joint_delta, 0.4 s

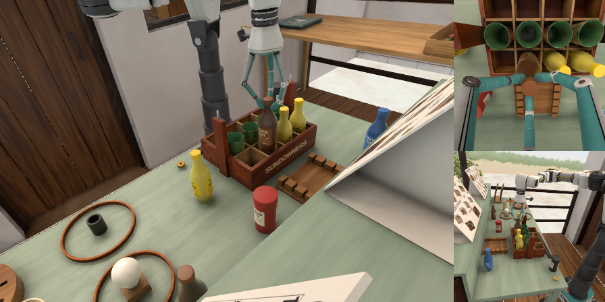R joints 60 79 -65 117 83 -88 -3, 470 -443 220, 3 1 -100, 77 64 3, 17, tips 0 -14 198, 12 8 199, -14 8 199. Torso joints 491. Base. Camera 718 -1056 566, -43 67 -60, 87 48 -9

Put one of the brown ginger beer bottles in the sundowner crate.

R469494483490471540499522t500527489i459479477m541475476 B500500500
